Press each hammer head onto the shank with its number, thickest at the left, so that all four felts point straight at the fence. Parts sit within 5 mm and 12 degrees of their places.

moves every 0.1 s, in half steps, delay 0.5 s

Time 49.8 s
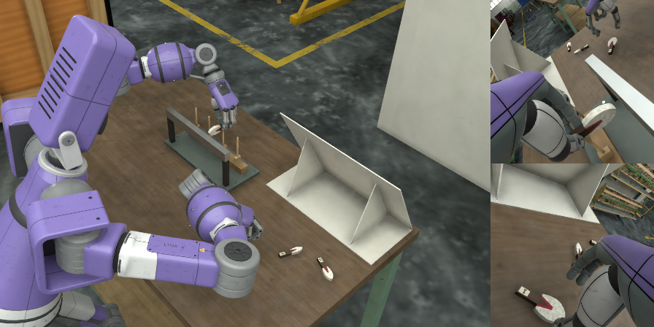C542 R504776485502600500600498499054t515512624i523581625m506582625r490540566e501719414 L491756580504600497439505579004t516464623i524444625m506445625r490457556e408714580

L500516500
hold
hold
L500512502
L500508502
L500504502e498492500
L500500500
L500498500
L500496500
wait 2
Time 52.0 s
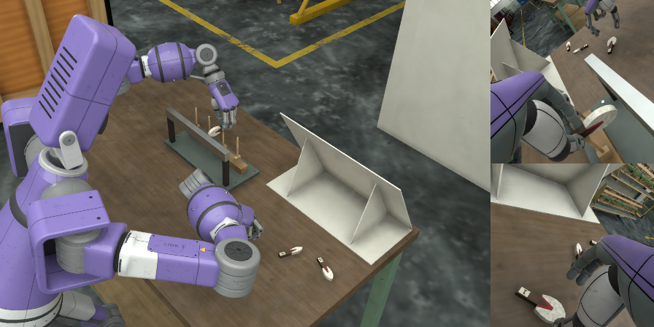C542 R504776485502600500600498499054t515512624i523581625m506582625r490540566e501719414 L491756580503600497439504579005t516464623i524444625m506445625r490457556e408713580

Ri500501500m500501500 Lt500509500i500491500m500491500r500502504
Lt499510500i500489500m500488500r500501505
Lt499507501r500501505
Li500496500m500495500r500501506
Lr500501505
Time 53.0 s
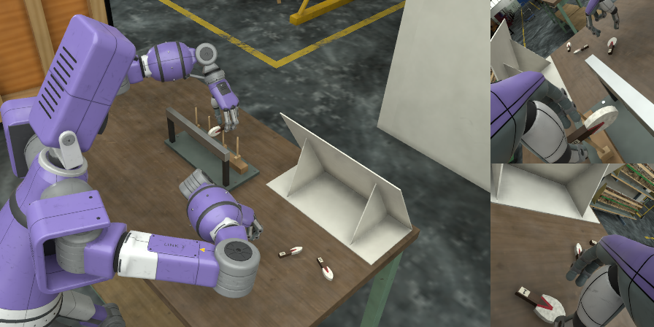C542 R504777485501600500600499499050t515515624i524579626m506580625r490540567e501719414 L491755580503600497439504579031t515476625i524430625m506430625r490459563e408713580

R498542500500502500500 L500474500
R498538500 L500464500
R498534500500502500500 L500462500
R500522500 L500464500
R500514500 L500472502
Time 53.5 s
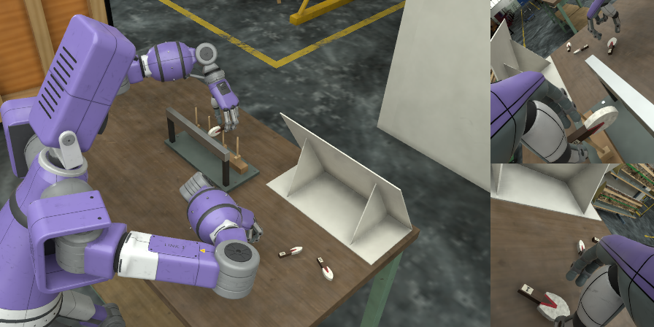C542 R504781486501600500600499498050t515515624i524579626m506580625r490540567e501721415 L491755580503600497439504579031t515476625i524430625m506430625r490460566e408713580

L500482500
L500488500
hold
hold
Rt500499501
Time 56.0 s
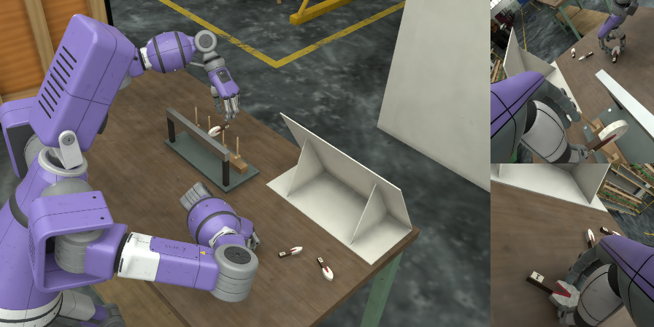C542 R504789486501600500600499497027t516527624i524569625m507570624r490540564e500726416 L491745580503600497439504579031t515476625i524430625m506430625r490460566e409708580

R500498500t501510497m500495498
R500480500500502504500t501509498i499494499
R500456500503504508500m500496499r500501499
R502440500505506512500t501511498i499494499m500496499e507466485
R502436500507508515500t501512497r500501499
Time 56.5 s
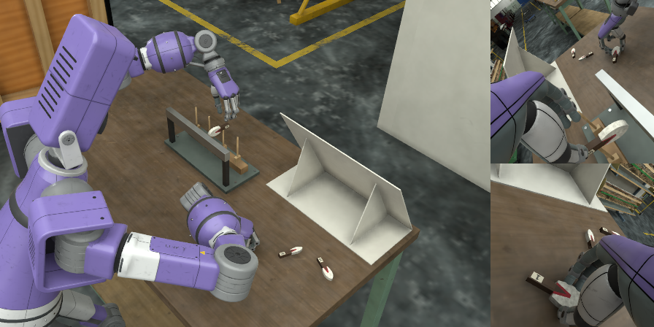C542 R504789486502600500600498497028t515527624i524569625m506569625r490540559e500726416 L491745580503600497439504579031t515476625i524430625m506430625r490460566e409708580

R502438502510508519500t501513497i499492498m500494498r500501499
R500446504510510523500t501512497
R497454508511510527500
R495458511513512529500
R495462511513512529500
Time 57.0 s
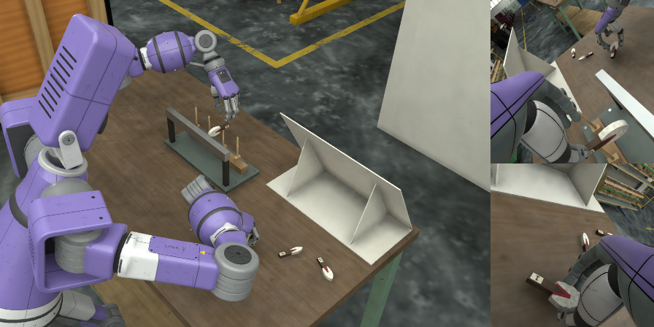C542 R504782486497600502600503494029t515526624i523569625m506569625r490542556e501722414 L491745580503600497439504579031t515476625i524430625m506430625r490460566e409708580

R493466513513514531500i500493499m500495499e499488492
R491470515513514533500t501511498
R492472517515514533500
R489474515515514533500
R489472515515514533500t501510498i499495499m500496499
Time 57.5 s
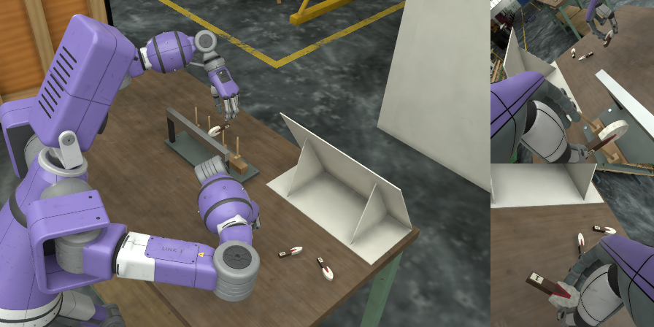C542 R502768488477596513596525487028t515526624i523569625m506569625r490543555e501717410 L491745580503600497439504579031t515476625i524430625m506430625r490460566e409708580

R490474517515514533500t501509498
R490474517513514533500t501507498i499496499m500497499 L500496498
R490474517515514533500r500500501 L500486484500498500500
R490474517515514533500t501506499m499498499 L501472468
R490476517513514531500t501508499m499497499r500500502 L501456448502498502500
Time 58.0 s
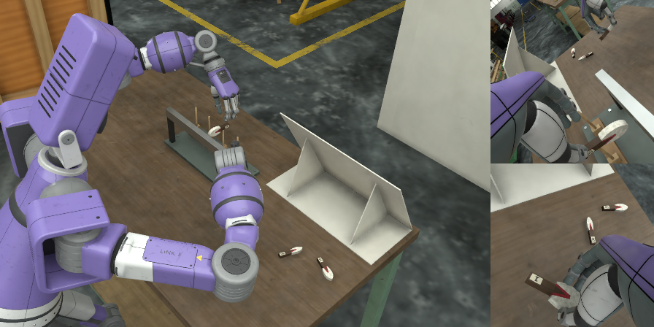C542 R499760492454584528583552480028t515525624i524568626m507569625r490543555e501716408 L491745580503600497439504579031t515476625i524430625m506430625r490460566e409708580

R490476519513512531500t501510498i499495499m500496499r500500501 L502448434502496502500
R486478521513512531500r500500499 L503448421
R486478521513514531500 L503456421500496502500e498478500
R486478523513514529500t501509498e500512500 L504468419
R486480525515512529500t501508498m500497499 L502478419500498502500
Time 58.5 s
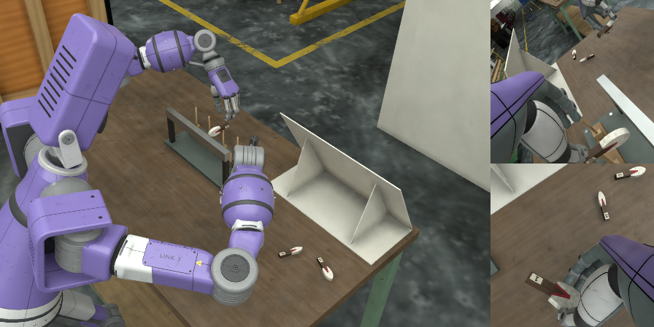C542 R496752497436563545561576479029t515525624i524569626m506569625r490543556e500719407 L491742577503600497438504579031t515476625i524430625m506430625r490460566e408707580

R485480528515512529500 L502486415500498502500
R483482530513512529500 L502488415500496500500
R483482530513512529500 L502492411500496500500
R483484528513512527500 L502494415e519484490
R484486526510512525500 L503496423500498502500
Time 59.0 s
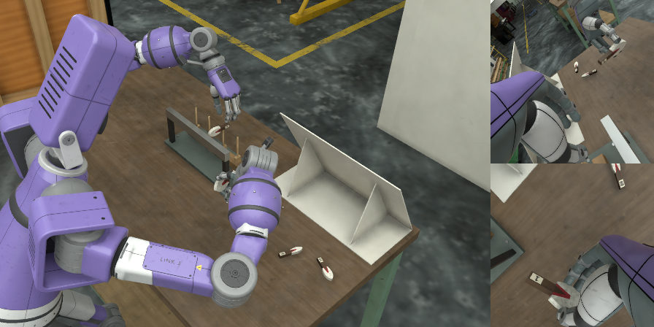C542 R492745503429539558536592483029t515525624i524569626m507569625r490543556e500722408 L492730559502600499436502577031t515476625i524430625m506430625r490460566e408702580

R488488523510510521500t501509498m499496499 L502496434
R492496519508508517500 L501502448500498502500
R493494513505504512500 L501498464
R497496506503502506500 L500500482
L499500494
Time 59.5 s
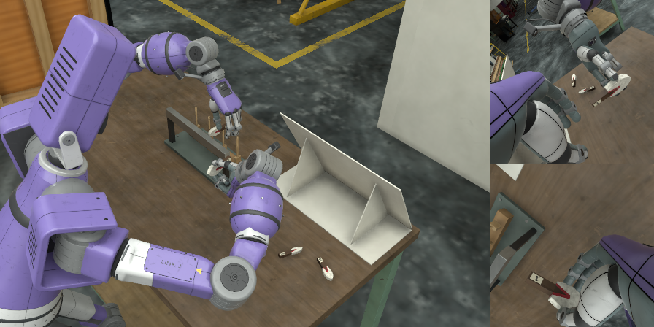C542 R488740511429513569510599491029t515525624i524569626m507569625r490543556e499727409 L492728537501600500434501575031t515476625i524430625m506430625r490460566e411700579

hold
hold
L498506498
L498514496
L496524496
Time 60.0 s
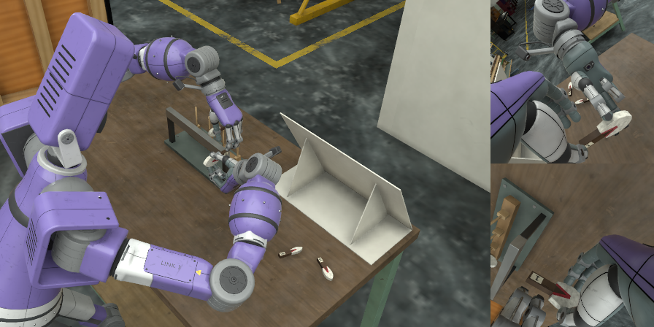C542 R486737515432500573497600497029t515525624i523569626m506569625r490543556e498730410 L493727525500600500433500574031t515476625i524430625m506430625r490460566e415698577

L494528497
L493528495
L495524494
L498518496
L498512498
hold
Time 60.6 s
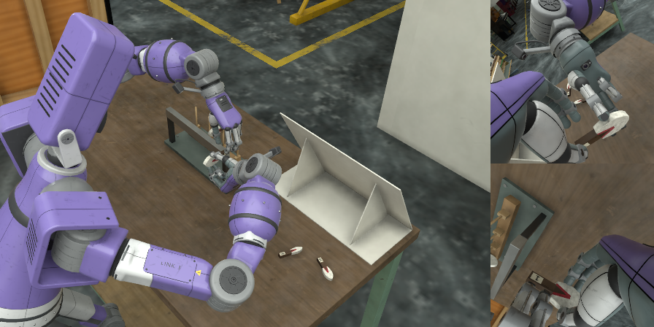C542 R486737515432500573497600497029t515525624i523569626m506569625r490543556e498730410 L492730524500600500433500574031t515476625i524430625m506430625r490460566e415699577

hold
hold
Lt500494500i500505500m500505500
hold
Lt500494500i500505500m500505500
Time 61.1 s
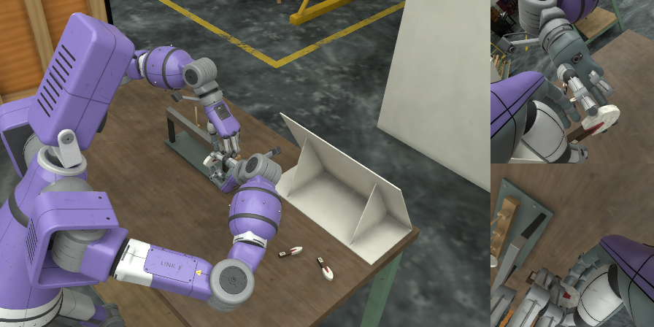C542 R486737515432500573497600497029t515525624i523569626m506569625r490543556e498730410 L491735523500600500433500574031t515476625i524430625m506430625r490460566e414702578

Lt500495500i500505500m500505500
Lt500495500i500505500m500505500
Lt500495500i500505500m500505500
Lt500494500i500505500m500505500
Lt500494500i500505500m500505500
Lt500498500i500506500m500505500
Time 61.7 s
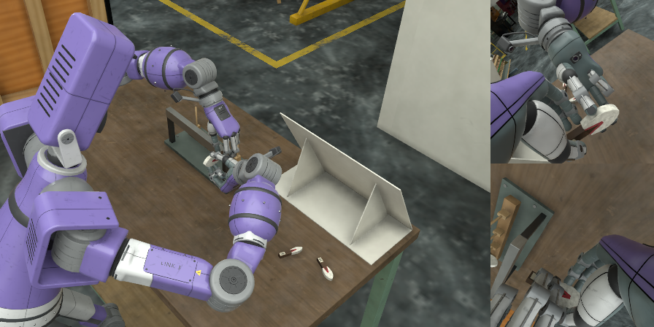C542 R486737515432500573497600497029t515525624i523569626m506569625r490543556e498730410 L491735523500600500433500574021t515470625i524435625m506435625r490460566e414702578

Lt500492497i499504498m500503498
Lt502480492i498508496m499507496r500500498
Lt503469485i497512494m499511493r500500497
Lt504469485i497515494m499514493
Lr500500497
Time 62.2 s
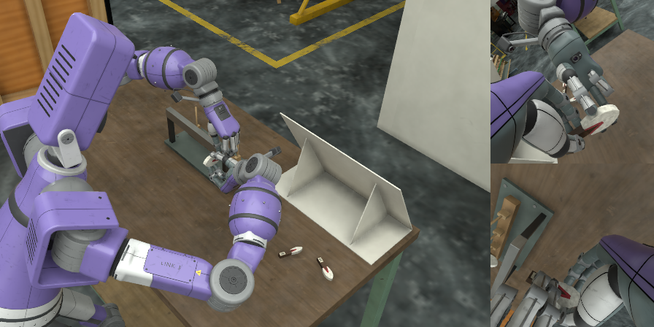C542 R486737515432500573497600497029t515525624i523569626m506569625r490543556e498730410 L491735523500600500433500574008t515464625i524441626m506441626r490460566e414702578

Lm499515492r500500497
hold
Lr500500497
Rt500504499i500497499m500498499
Rt501500500i500499500m500499500
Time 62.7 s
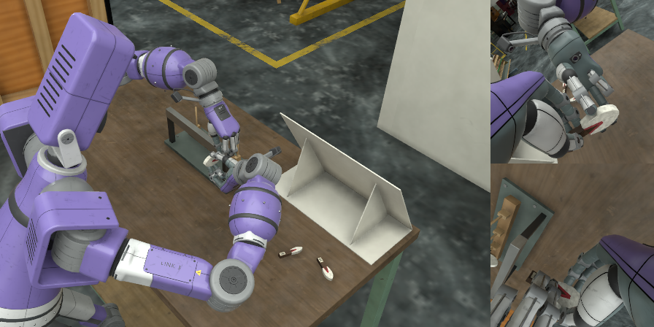C542 R486737515432500573497600497029t515525624i523569626m506569625r490543556e498730410 L491735523500600500433500574005t515462624i524442625m506442625r490460563e414702578

Rt500499500i500501500m500501500 Li496516493r500499498
Rt500499500i500502500m500502500
Rt500498500i500503500m500503500
Rt500497500i500503500m500503500 Lr500499499
Rt500492500i500508500m500508500r500499504
Rt500492500i500508500r500499505
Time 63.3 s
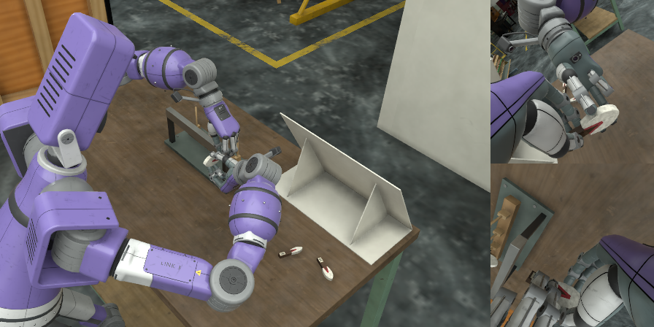C542 R486737515432500573497600497030t515525624i524569626m506569625r490543556e498730410 L491735523500600500433500574004t515462624i524442625m506442625r490459558e414702578

Ri500506500r500499505
Rr500499505
Rm501501500r500499505
Rr500499504
hold
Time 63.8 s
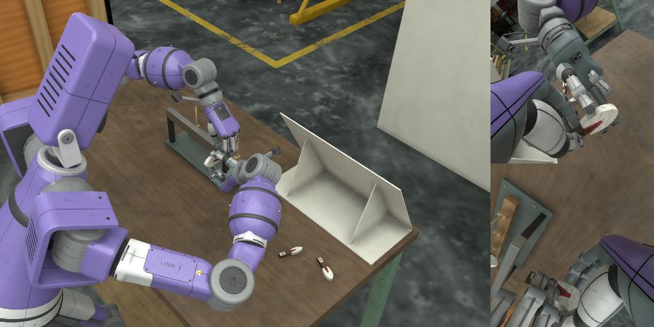C542 R486737515432500573497600497038t515521624i524574626m506574625r490543556e498730410 L491735523500600500433500574004t515462624i523442625m505443625r490458556e414702578

hold
R503500490r500500501
R512500475 Lt503471486m500514493r500499499
R524500458
R535500446
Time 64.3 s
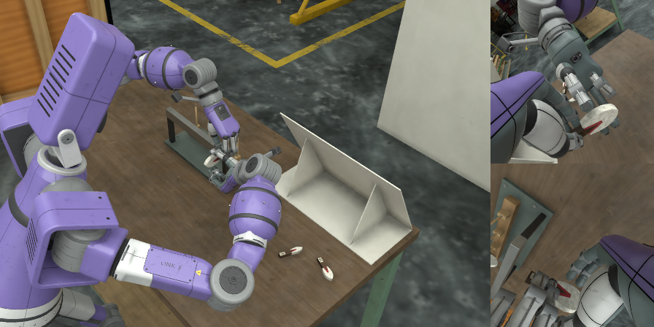C542 R486737515432500573497600497050t515515624i524580626m506579625r490541565e498730410 L491735523500600500433500574004t515462624i523442625m505443625r490458556e414702578

R543500444500498496500 L505500512
R544502452499496494500 L513500531
R542504460499494490500 L519500556e496500502
R543504462497492486500 L525500576498500500500
R543506464496490482500 L528502584
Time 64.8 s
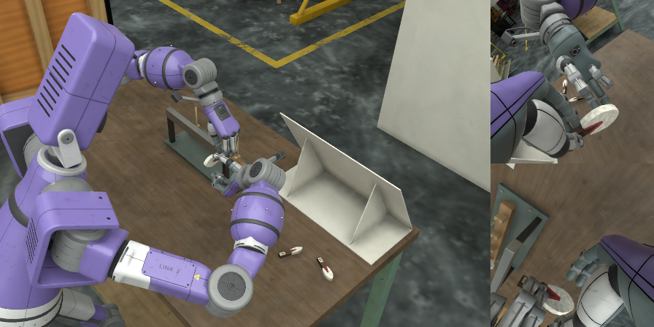C542 R489737509432500573497600497050t515514624i524580626m507579625r490541566e497730407 L491735523500600500433500574004t515462624i523442625m507442625r490457555e414702578

R543508468496488480500 L528506582
R541512470494486478500 L525510576500502500500
R540512472494486476500 L521510572
R540512474493484473500 L517512569498500502500
R540516476493484471500 L514514563498500502500
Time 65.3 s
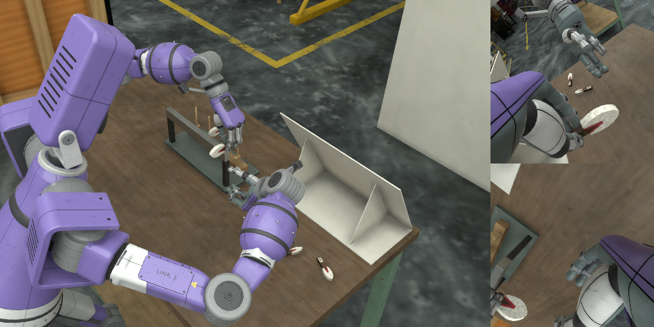C542 R500738497429507570505600496050t515514624i524580626m507579625r490541566e497728400 L495735535500600499433501574004t515462624i523442625m507442625r490457555e413703578

R538516478493482469500 L511516557e512500495
R536516480493482467500e507480505 L509520551
R536516480493480467500 L504528546500500500500
R536516480493480467500 L501540536
R536520480493480467500 L500544526
